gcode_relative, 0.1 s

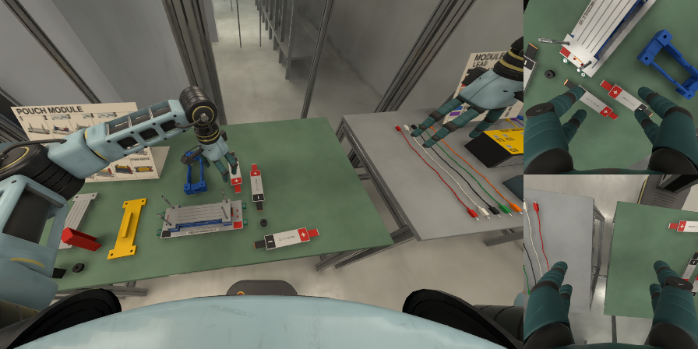R 449 -440 340, 0 0 -100, -25 97 0, 112, tips 19 -66 131, 19 66 131, -19 66 131, -19 -66 131. L 471 134 174, 2 -2 -100, 66 75 0, 72, tips 19 44 131, 19 -44 131, -19 -44 131, -19 44 131. Base. Head 0 54. Camera 127 -1 620, 58 0 -81, 0 -100 0

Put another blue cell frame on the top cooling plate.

T2 G91 G1 X4.6 Y10.9 Z-5.2 A-0.4 B0.5 C4.4 S72.2
